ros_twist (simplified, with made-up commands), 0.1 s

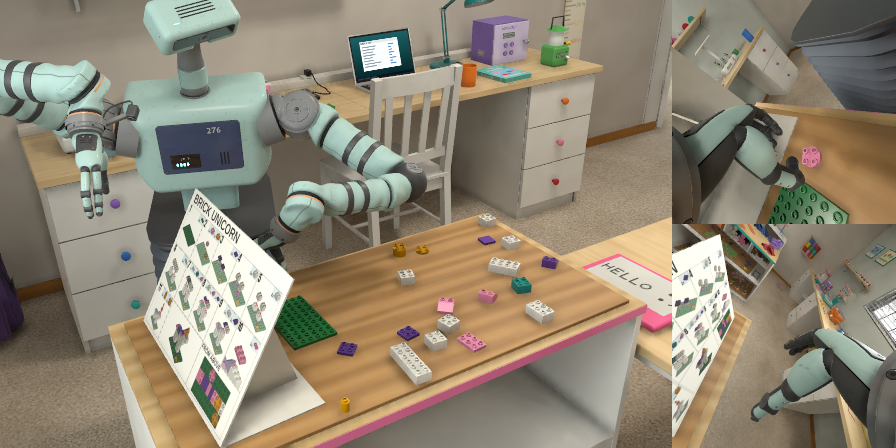R 516 -153 332, 3 0 -100, 100 0 3, 81, tips 13 -10 103, 18 89 104, 3 89 105. L 385 114 67, 0 -2 -100, 17 98 -2, 23, tips 13 -14 90, 14 -64 91, 5 -37 63. Base. Camera 1622 111 797, -89 12 -45, 15 99 -4

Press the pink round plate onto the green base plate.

right_twist: {linear: {x: 0.000, y: 0.000, z: 0.000}, angular: {x: 0.00, y: 0.00, z: 0.00}}
right_gripper: {position: 0.081}
right_thumb: {thumb_x: 0.000, thumb_y: 0.000, thumb_z: 0.000}
right_index: {index_x: 0.000, index_y: 0.000, index_z: 0.000}
right_middle: {middle_x: 0.000, middle_y: 0.000, middle_z: 0.000}
left_twist: {linear: {x: 0.002, y: 0.006, z: -0.027}, angular: {x: 0.01, y: 0.00, z: 0.05}}
left_gripper: {position: 0.023}
left_thumb: {thumb_x: 0.000, thumb_y: 0.000, thumb_z: 0.000}
left_index: {index_x: 0.000, index_y: 0.000, index_z: 0.000}
left_middle: {middle_x: 0.000, middle_y: 0.000, middle_z: 0.000}
cmd_vel: {linear: {x: 0.000, y: 0.000}, angular: {z: 0.00}}
